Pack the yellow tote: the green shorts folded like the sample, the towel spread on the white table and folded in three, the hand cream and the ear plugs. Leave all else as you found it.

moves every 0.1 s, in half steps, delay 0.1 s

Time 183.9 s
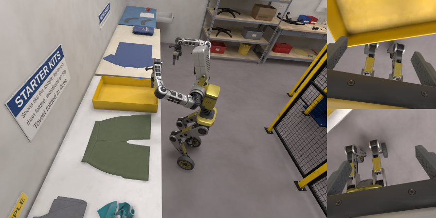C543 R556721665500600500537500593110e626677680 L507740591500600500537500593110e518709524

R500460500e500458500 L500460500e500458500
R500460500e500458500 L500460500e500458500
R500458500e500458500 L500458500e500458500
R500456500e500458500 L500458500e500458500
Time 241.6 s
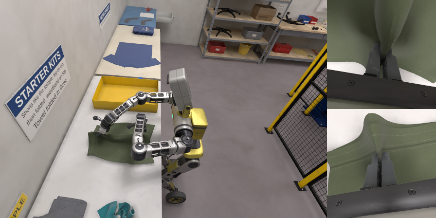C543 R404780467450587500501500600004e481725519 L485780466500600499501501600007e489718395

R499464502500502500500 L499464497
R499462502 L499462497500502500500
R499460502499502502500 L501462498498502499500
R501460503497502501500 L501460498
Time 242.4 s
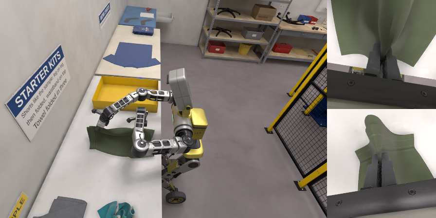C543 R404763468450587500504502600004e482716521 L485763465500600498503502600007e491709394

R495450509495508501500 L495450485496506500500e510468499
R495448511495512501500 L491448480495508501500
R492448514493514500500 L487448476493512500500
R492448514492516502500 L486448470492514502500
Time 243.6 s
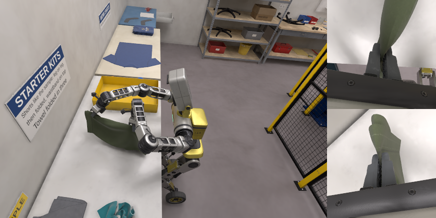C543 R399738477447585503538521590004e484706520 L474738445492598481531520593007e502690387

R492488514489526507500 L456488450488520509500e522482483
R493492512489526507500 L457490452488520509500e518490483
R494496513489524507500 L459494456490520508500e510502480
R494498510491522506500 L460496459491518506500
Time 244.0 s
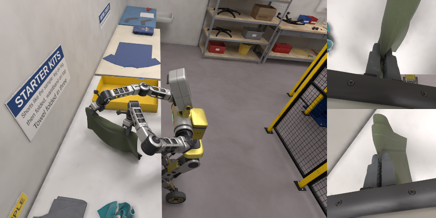C543 R398736480444583506553530579004e484705521 L465736435483595475543530585007e505688383

R495502509491520506500 L462502463493516507500
R497504505494520506500 L462504467493516507500
R499506506494518506500 L464506471495514509500
R498508503494516506500 L466508472495514509500
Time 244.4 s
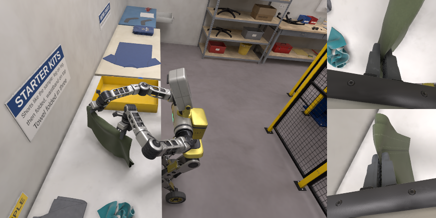C543 R397737482442581510563537568004e484706521 L456737427475593473551537578007e506690379

R498510503494514506500 L469508474496512507500
R497510501497514505500 L470508477496510507500
R498508503497512505500 L472508481497510505500
R499508502498510503500 L475508483497508505500
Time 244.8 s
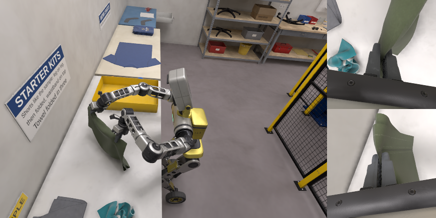C543 R396739482440579514568542560004e483707521 L450739422468591472556541572007e507693377

R499504502499506502500 L486506489498506503500
hold
hold
hold
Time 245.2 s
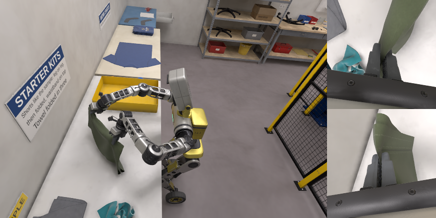C543 R396740483439578515570543557004e483707521 L447740420466590473558543569007e507694376

L500498500
hold
L500496500
R500500500
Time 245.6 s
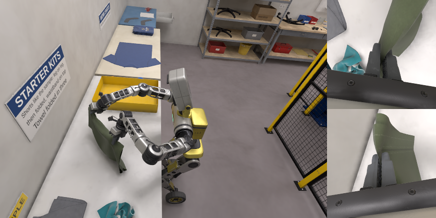C543 R396740483439578515570543557004e483707521 L447740420466590473558543569007e507694376

hold
hold
hold
hold
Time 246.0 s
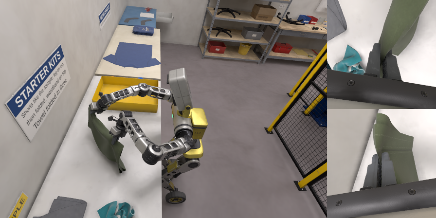C543 R396740483439578515570543557004e483707521 L447739420466590473558543569007e507694376

hold
hold
hold
hold
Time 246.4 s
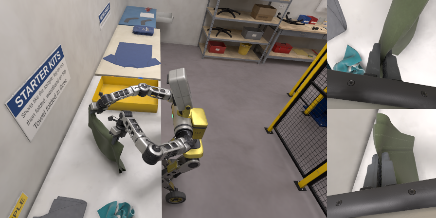C543 R396740483439578515570543557004e483707521 L447739420466590473558543569007e507694376

hold
hold
hold
hold
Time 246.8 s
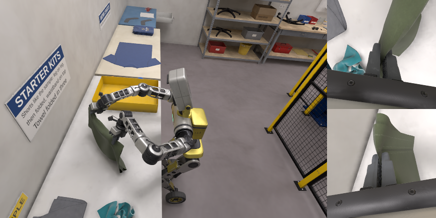C543 R396740482439578515570543557004e483707521 L447740420466590473558543569007e507694376

hold
hold
hold
hold
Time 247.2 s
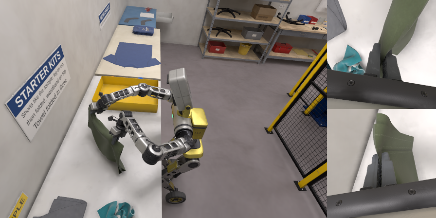C543 R396740482439578515570543557004e483707521 L447740420466590473558543569007e507694376

hold
hold
hold
hold
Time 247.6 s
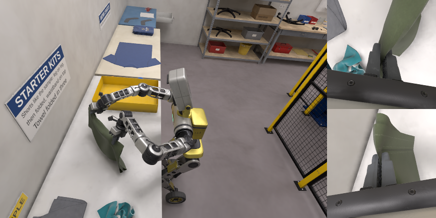C543 R396740482439578515570543557004e483707521 L447740420466590473558543569007e507694376

R507504507497502501500 L509506505500498500500
R514510511 L516512512
R520514517 L520516517
R522518518 L520518517
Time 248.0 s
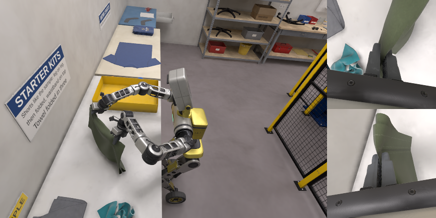C543 R398742484439578515570544556004e483707527 L450742422466590472557543570007e507694376

R523520519 L522520518
R523522519 L525520520
R527524521 L527522521
R529526522 L529526522e498496508
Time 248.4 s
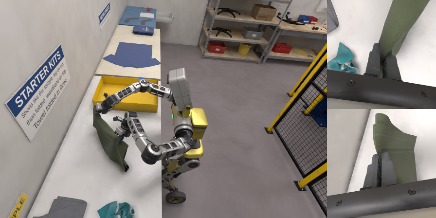C543 R404746489439578515570544556004e483707536 L455746426466590472557543570007e505695377

R528528524 L530528523
R529530525 L530528523
R532532524 L532530524
R532534524 L532532524
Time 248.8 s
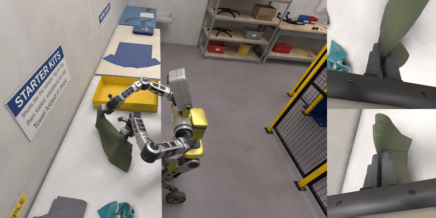C543 R410753494439578515570544556004e484709546 L461753431466590472557543570007e504695379

R533534527 L534534525
R533534527 L533536527
R533536527 L534536528
R535536526 L534536528
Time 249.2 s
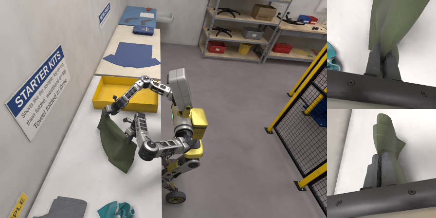C543 R417760500439578515570544556004e486712554 L468760437466590472557543570007e501696383

R536536529 L535534526
R536534529 L537534527
R536532529 L538532530
R538530530 L537530532501500498500
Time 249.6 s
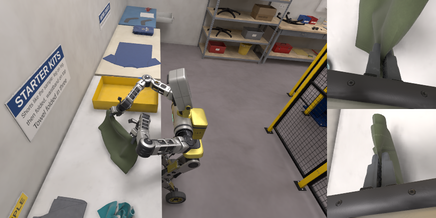C543 R424768506439578515570544556004e489714562 L476768443466590472557543570007e496698389

R538528533501500498500 L540528531
R537528532 L540526531501500498500
R536528529502502497500 L536526529
R534528525 L533526527502502497500e488506535
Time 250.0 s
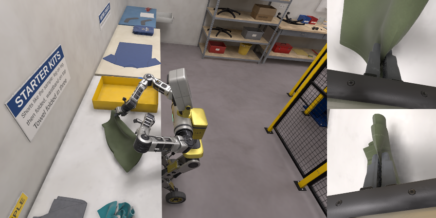C543 R432774513440579515570543557004e493717570 L484774450467590473557542570007e492700397

R529526522501500498500 L529526522
R525528520501500498500 L525526520501500498500
R520528517 L520530517501500498500
R515530514501500498500 L516530512
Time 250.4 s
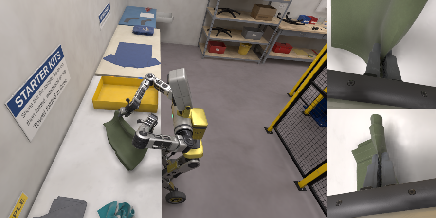C543 R438780517441579516571542557004e496719574 L489780454468591474558540571007e490703404

R513530510502500497500 L513530510501500498500
R511530509 L511528509504500498500
R509528508 L509528508
R507524507501500498500 L507524504501500498500
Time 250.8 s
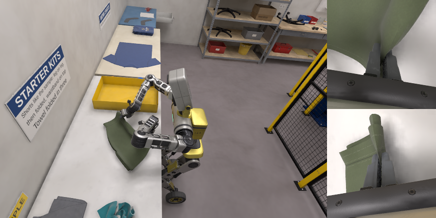C543 R440786519442580517572540557004e497722575 L491786456470592475559539571007e488707407

R503514502 L502514504
R502506501 L502504501
hold
R500500500
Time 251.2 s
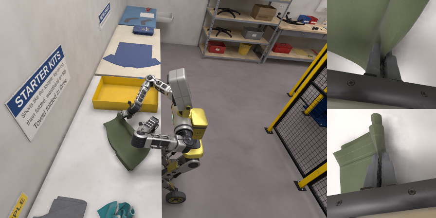C543 R441788520443580517572539558004e497723575 L492788457470592475559538571007e488708408

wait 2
L500500500
hold
R500500500500500500540 L500500500500500500540
R500500500500500500540 L500500500500500500540
R500500500500500500540 L500500500500500500540
R500500500500500500526 L500500500500500500528
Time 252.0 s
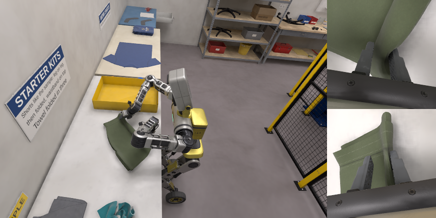C543 R441788520443580517572539558055e497723575 L492788457470592475559538571049e488708408

hold
hold
R503498499 L500498500
R514486497 L502490504
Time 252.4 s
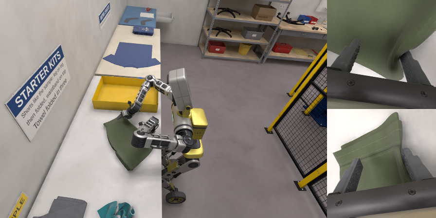C543 R441788520443580517572539558070e497723575 L492788457470592475559538571070e488708408

R525470494 L507480507
R529464492 L510472511
R527462491500500500504 L510472511
R519464493 L510470511
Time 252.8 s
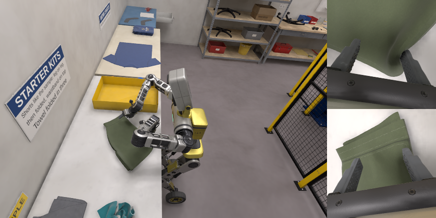C543 R446782518442580517572539558070e498720576 L493784458470592475559538571070e488705409

R509464496500502500500 L510470506500500500505
R500466496498504499500e501476498 L510470504
R496466495495506497500 L507472500500500500509
R490466494493510493500 L508472498501498498500
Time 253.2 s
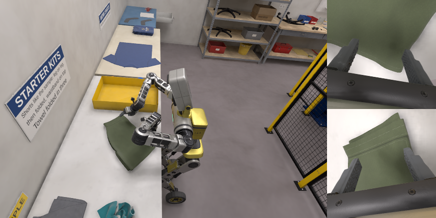C543 R447774517443581517573540556074e498716576 L495777460470592475559538571081e489702409

R486466492489512491504 L508472498502496497508
R483468490487516490500 L508474495504494493500
R480468487483520490504 L510474495505494491508
R476468485481522489500 L511476493508492491500
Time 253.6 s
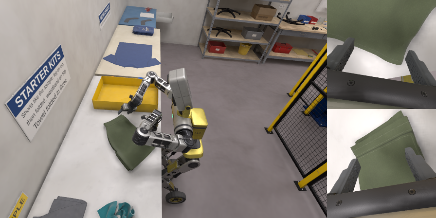C543 R444767515451586516581538545079e497713574 L497771459474594477558534574097e491699405

R476468485481524486500 L511476493509488489506
R473472486481524486500 L509478494510486487500
R473474486480526487500 L509478494508486486504
R474476489480526487500 L511476493508486486500
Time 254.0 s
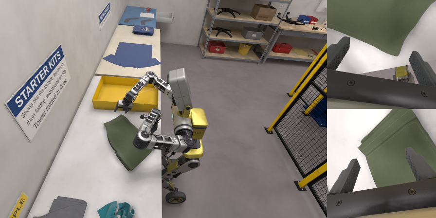C543 R439761512462592510591535524079e494712569 L499766458483597482553525581107e493699398

R474476489478526489500 L511474493510486487500
R474480489482524491500 L510474492510486487500
R477482491484524492500 L507472493509486489500
R478482494484524492500 L506470494506486490500e513490475
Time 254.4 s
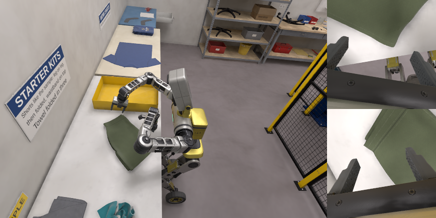C543 R434756510471596503596529501079e492711565 L502761456494599488546514587107e495700391

R477482495484524492500 L506468494505488491500
R477484495485524493500 L504468493504490493500
R475484494484524495500 L504468493504490493500
R477484495484524495500 L503466495503490495500
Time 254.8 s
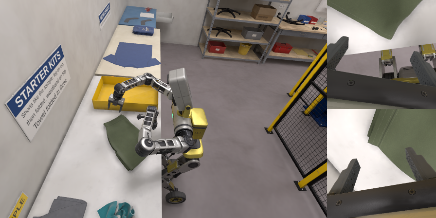C543 R429753508477597497596522481079e490711562 L503754455501600492539507592107e498698387

R477486495484524495500 L503464495503492495500
R477486495487524494500 L501466494503492495500
R478488498487524494500 L501466494503492495500
R478490498486522496500 L501466494502492497500
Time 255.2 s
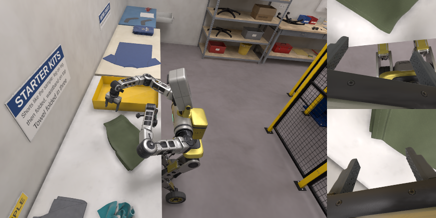C543 R424749507480597490591515462079e488711558 L503746453505600494533504594107e500696384

R479492499486522496500 L501468494502492497500
R480492497488520497500 L500468496502492497500e512486491
R480494497489520498500 L500470493502494497500e514484492
R481496500490520496500 L501472494501494498500
